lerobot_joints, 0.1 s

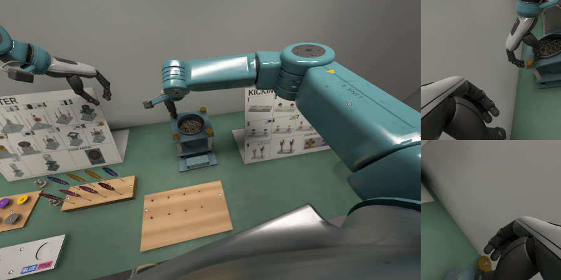R joints 99 17 -96 88 53 -68 73, 600 -21 160, 3 1 -100, 99 12 3, 29, tips 15 25 124, 21 69 125, 4 69 125. L joints 83 29 -45 68 77 -84 -25, 634 189 253, 0 0 -100, -59 80 0, 19, tips 15 -30 125, 21 -64 126, 4 -64 125. Torso joints 269. Base. Head -19 53. Camera 154 -24 536, 57 -20 -80, -33 -95 0
{"right_j1.pos": 98.8, "right_j2.pos": 17.2, "right_j3.pos": -96.5, "right_j4.pos": 87.7, "right_j5.pos": 53.2, "right_j6.pos": -68.1, "right_j7.pos": 73.3, "right_grip.pos": 30, "right_thumb_x.pos": 14.9, "right_thumb_y.pos": 24.6, "right_thumb_z.pos": 124.1, "right_index_x.pos": 21.2, "right_index_y.pos": 69.1, "right_index_z.pos": 125.0, "right_middle_x.pos": 3.7, "right_middle_y.pos": 68.5, "right_middle_z.pos": 124.9, "left_j1.pos": 83.2, "left_j2.pos": 29.3, "left_j3.pos": -44.8, "left_j4.pos": 68.2, "left_j5.pos": 76.7, "left_j6.pos": -83.8, "left_j7.pos": -24.5, "left_grip.pos": 20, "left_thumb_x.pos": 15.0, "left_thumb_y.pos": -29.8, "left_thumb_z.pos": 124.5, "left_index_x.pos": 21.2, "left_index_y.pos": -64.3, "left_index_z.pos": 125.8, "left_middle_x.pos": 3.7, "left_middle_y.pos": -64.1, "left_middle_z.pos": 125.1, "t1.pos": 269.3, "forward.pos": 0.0, "left.pos": 0.0, "turn_left.pos": 0.0, "pan.pos": -19.0, "tilt.pos": 52.8}

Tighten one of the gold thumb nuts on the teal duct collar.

{"right_j1.pos": 98.5, "right_j2.pos": 19.7, "right_j3.pos": -96.3, "right_j4.pos": 88.1, "right_j5.pos": 55.7, "right_j6.pos": -61.5, "right_j7.pos": 63.7, "right_grip.pos": 31, "right_thumb_x.pos": 15.2, "right_thumb_y.pos": 24.3, "right_thumb_z.pos": 124.1, "right_index_x.pos": 21.2, "right_index_y.pos": 69.0, "right_index_z.pos": 125.0, "right_middle_x.pos": 3.7, "right_middle_y.pos": 68.9, "right_middle_z.pos": 124.9, "left_j1.pos": 83.2, "left_j2.pos": 29.3, "left_j3.pos": -44.8, "left_j4.pos": 68.2, "left_j5.pos": 76.7, "left_j6.pos": -83.7, "left_j7.pos": -24.6, "left_grip.pos": 20, "left_thumb_x.pos": 15.0, "left_thumb_y.pos": -29.9, "left_thumb_z.pos": 124.5, "left_index_x.pos": 21.2, "left_index_y.pos": -64.7, "left_index_z.pos": 125.8, "left_middle_x.pos": 3.7, "left_middle_y.pos": -64.1, "left_middle_z.pos": 125.1, "t1.pos": 269.7, "forward.pos": 0.1, "left.pos": 0.0, "turn_left.pos": 0.0, "pan.pos": -18.8, "tilt.pos": 52.8}
